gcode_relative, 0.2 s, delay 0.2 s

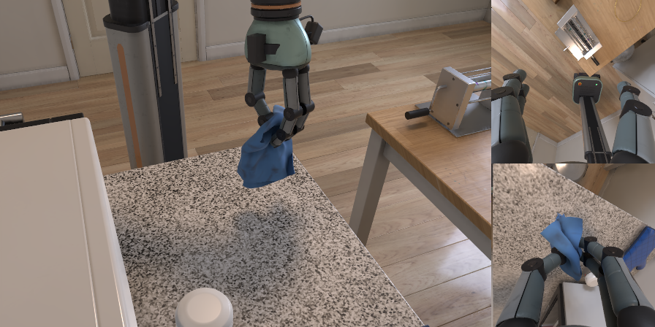R 427 -457 140, 14 -15 -98, 94 -30 17, 0, tips 0 -8 147, 12 6 147, -12 6 149. L 657 237 291, 0 0 -100, 0 -100 0, 126, tips 0 75 145, 12 -74 147, -12 -74 147. Camera 580 -924 474, -31 72 -63, 91 41 2

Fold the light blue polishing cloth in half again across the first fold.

T1 G91 G1 X1.7 Y-9.2 Z-2.7 A0.8 B-1.3 C-6.7 S0.4
